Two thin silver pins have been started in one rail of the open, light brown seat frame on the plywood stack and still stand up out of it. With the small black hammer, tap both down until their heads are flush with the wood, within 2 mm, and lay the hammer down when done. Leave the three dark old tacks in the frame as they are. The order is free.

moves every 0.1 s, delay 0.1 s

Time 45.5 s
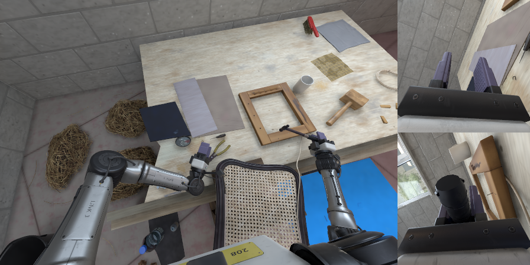C568 R662678322519518597475596487021e623641209 L511658299532493595523597500040e428618265

R495568489493493469500e467526525
R488522497498498493500e492506506
R495457509504505523500
R506445510504505524500
R509500500499500497500
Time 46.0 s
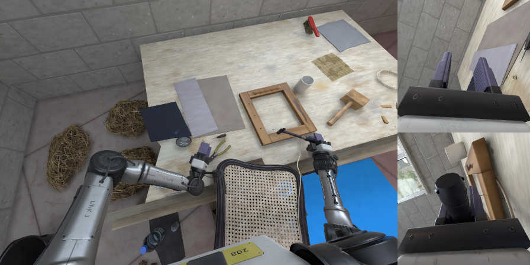C568 R661681322518518597479597486021e622642211 L510658299532493595523597500040e428618265

R501559489493494470500
R489545492496496481500
R489480504503503514500
R502434512505507530500
R510442510504505524500
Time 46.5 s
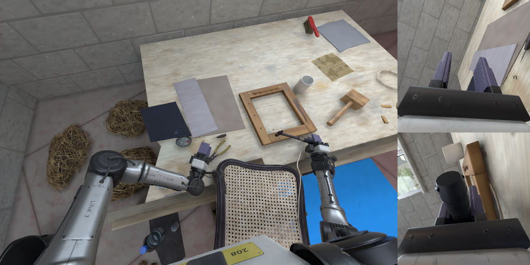C568 R660685322519518596483597485021e620644212 L510658299532493595523597500040e429618265

R508475505501501511500
R498498501
hold
hold
hold
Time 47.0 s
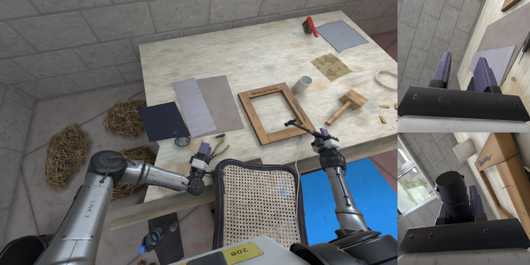C568 R661675324518520596468594487021e627637208 L511658299531492595523597500040e428618265

hold
hold
hold
hold
R513498497501506500500
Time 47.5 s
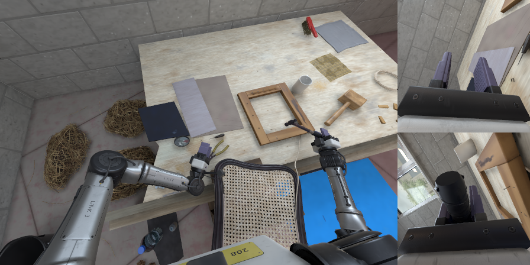C568 R662674324518519596468594487021e627637208 L511658299532492595523597500040e428618265

R531494493501512500500
R541493490500516500500
R542494488500517500500
R540495488500518500500
R539494489500517500500
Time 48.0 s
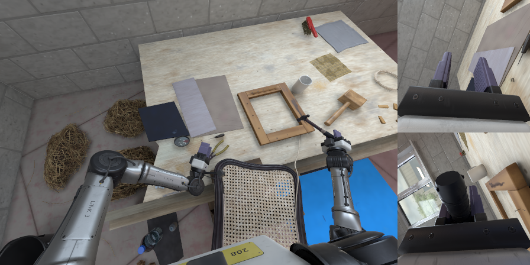C568 R678672319541519589468594495021e623641209 L511658299532492595523597500040e427618265

R536494490500515499500
R530494492501512500500
R518497495501508500500
R506499498
hold
